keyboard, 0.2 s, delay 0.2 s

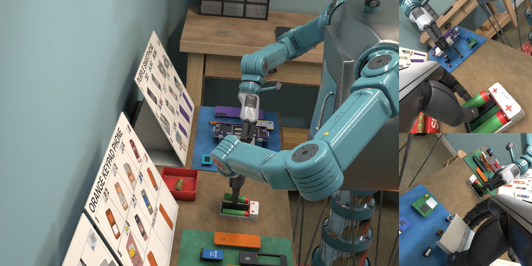R 189 892 1689, -14 99 1, -7 0 -100, 53, tips 14 12 124, 21 80 125, 4 81 125. L 154 919 1430, 6 100 6, -10 6 -99, 4, tips 15 -34 124, 16 -62 125, 6 -45 64. Base. Camera 961, 3 46 89, 100 -6 0

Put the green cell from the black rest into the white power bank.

R> x14 L> d3 f2 x4
